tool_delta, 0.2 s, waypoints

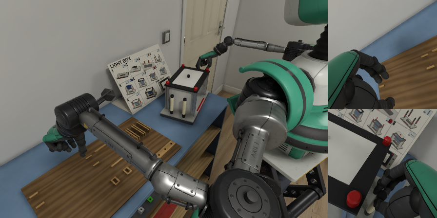R 232 517 1055, -16 95 -26, -92 -5 39, 7, tips 15 37 123, 24 57 124, 6 61 124, -11 43 56, -22 42 51. L -256 422 363, 0 100 1, 87 1 -50, 32, tips 15 -23 125, 24 -70 125, 7 -71 125, -10 -40 66, -21 -39 59. Base. Camera 1554, 0 60 80, 100 1 0

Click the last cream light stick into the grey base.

R501499502499499500493t502523490i497488495m499485492r500500500l500500500 L500500500500500500501t500500500i500500500m500500500r500500500l500500500 B500500500
